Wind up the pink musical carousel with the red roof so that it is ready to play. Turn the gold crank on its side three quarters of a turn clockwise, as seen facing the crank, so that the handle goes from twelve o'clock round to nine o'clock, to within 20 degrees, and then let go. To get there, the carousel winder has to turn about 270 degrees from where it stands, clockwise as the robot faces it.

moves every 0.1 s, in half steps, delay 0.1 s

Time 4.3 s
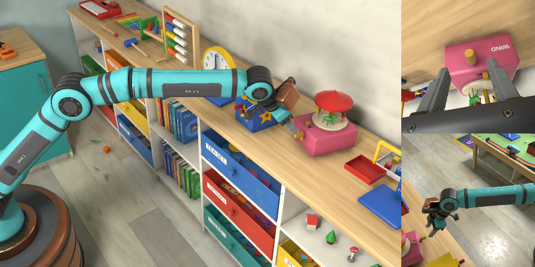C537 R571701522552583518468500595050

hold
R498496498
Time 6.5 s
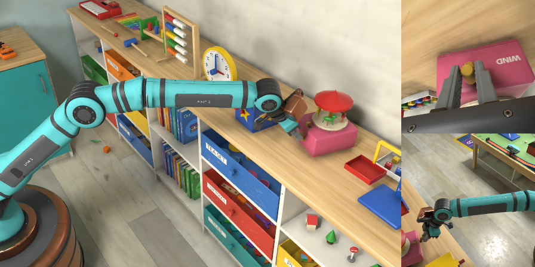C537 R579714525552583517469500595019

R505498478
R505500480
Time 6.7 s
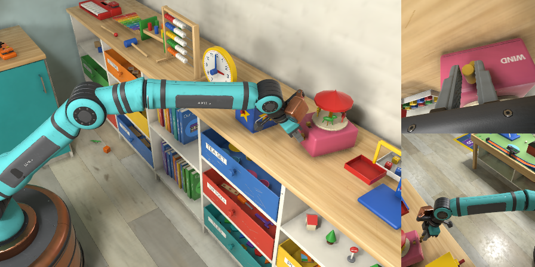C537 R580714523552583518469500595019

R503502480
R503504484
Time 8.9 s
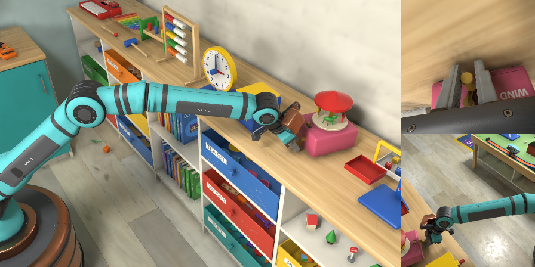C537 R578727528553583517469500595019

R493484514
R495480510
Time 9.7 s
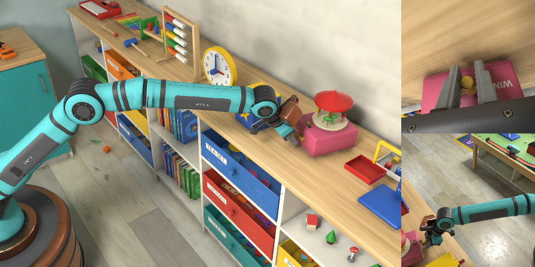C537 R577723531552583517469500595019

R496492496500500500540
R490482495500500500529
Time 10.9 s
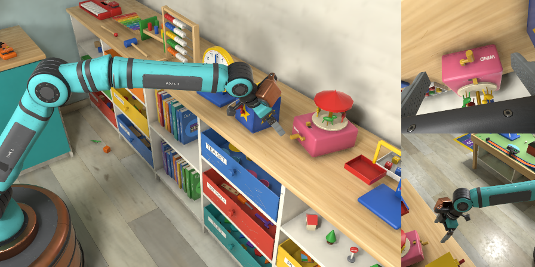C537 R556698524553583517469500595110

hold
hold
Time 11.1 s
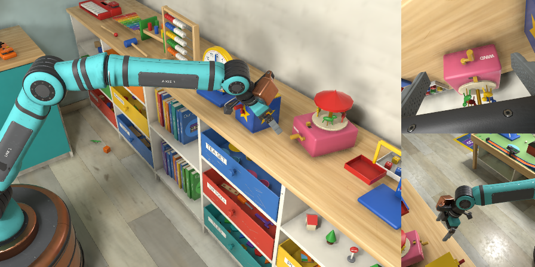C537 R554696523553583517469500595110

hold
hold
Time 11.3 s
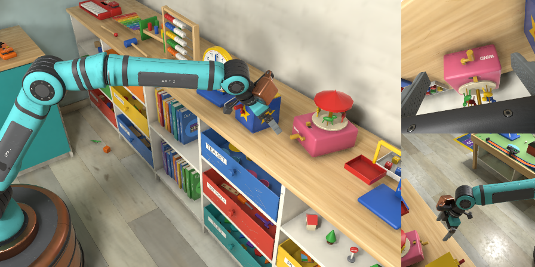C537 R554696523553583517469500595110

R498496498
hold
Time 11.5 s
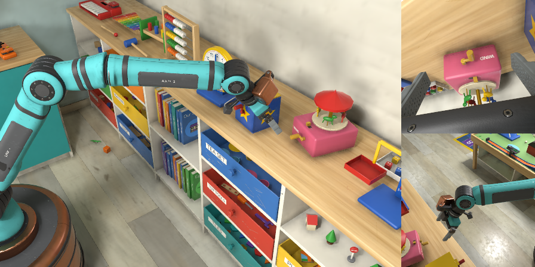C537 R554696523553583517469500595110

hold
hold
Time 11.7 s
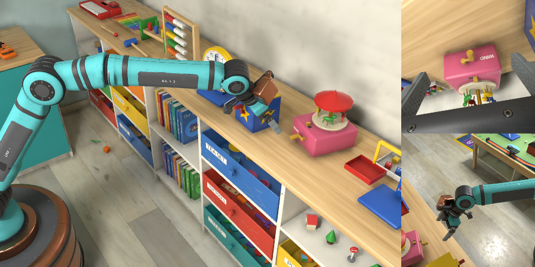C537 R554696523553583517469500595110

hold
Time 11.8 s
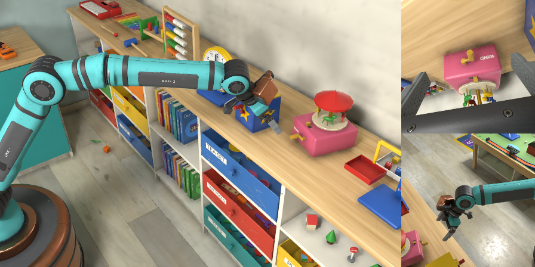C537 R554696523553583517469500595110

hold
hold
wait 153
done
